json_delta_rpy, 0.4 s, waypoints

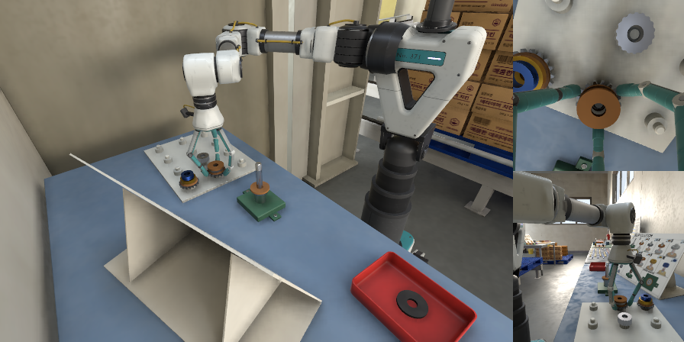R 505 -358 30, 0 0 -100, -97 25 0, 51, tips 0 -32 199, 27 16 199, -28 16 199. Base. Camera 886 230 490, -56 -60 -57, -71 71 -6

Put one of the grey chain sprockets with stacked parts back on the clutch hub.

{"arm": {"position": {"x": 0.5, "y": 0.9, "z": 19.4}, "grip": 0.20, "thumb": {"thumb_x": 0.0, "thumb_y": 18.7, "thumb_z": -4.4}, "index": {"index_x": -25.1, "index_y": -14.6, "index_z": -7.6}, "middle": {"middle_x": 25.4, "middle_y": -14.7, "middle_z": -7.8}}, "base": {"forward": 0.1, "left": 0.1, "turn_left": 0.0}}
